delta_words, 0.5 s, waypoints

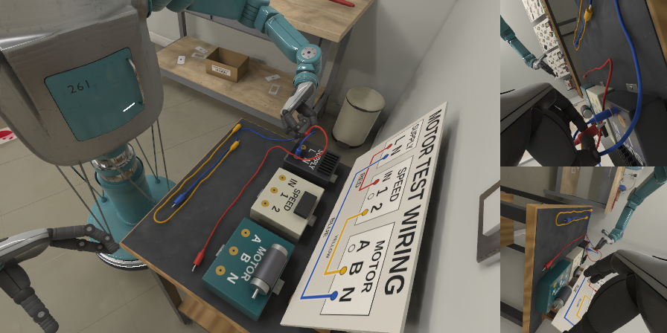R -213 433 125, 81 50 -31, 35 0 94, 96, tips 15 -12 123, 21 106 124, 4 106 125. L 180 489 509, 43 43 -79, 87 2 49, 2, tips 19 -33 107, 18 -55 109, 7 -45 63. Base. Camera 579, 5 77 64, 100 -7 0

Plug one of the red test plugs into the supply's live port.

R up 1 tipaway 0t500500500i500500500m500500500 L right 1 down 12 away 1 tipaway 0 close 2t500495497i502510494m500500500 B501501500
